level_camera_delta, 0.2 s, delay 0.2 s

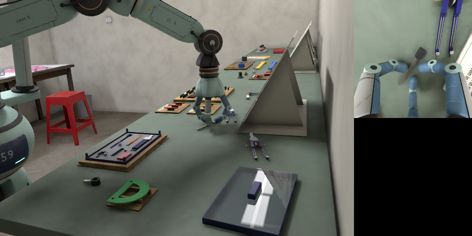R 87 306 957, 0 100 0, 72 0 -70, 26, tips 0 -21 133, 18 11 133, -18 11 133. Base. Camera 316, -2 28 96, 100 7 0

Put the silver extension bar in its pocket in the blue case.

R500508500500500500499i500500500m500500500
